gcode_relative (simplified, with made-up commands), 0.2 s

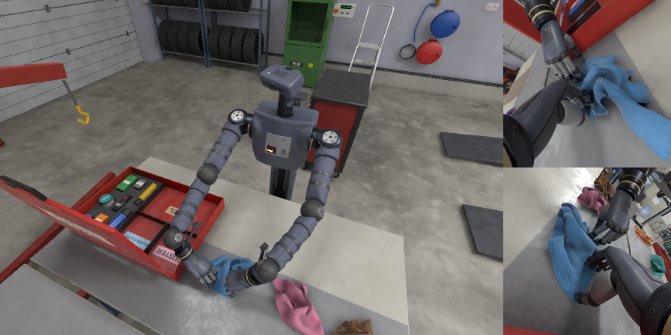R 694 -96 17, 4 3 -100, 11 99 3, 60, tips 15 9 124, 21 84 125, 4 85 126, -13 84 122, -28 87 110. L 686 40 16, 4 -1 -100, -24 97 -2, 0, tips 14 -51 120, 28 -51 124, 4 -57 126, -12 -50 122, -28 -51 109. Base. Camera 1011 228 982, -69 -28 -67, -38 92 1

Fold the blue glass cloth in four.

T1 G91 G1 X-0.1 Y0.0 Z-2.0 A0.0 B0.0 C0.0 S59.9
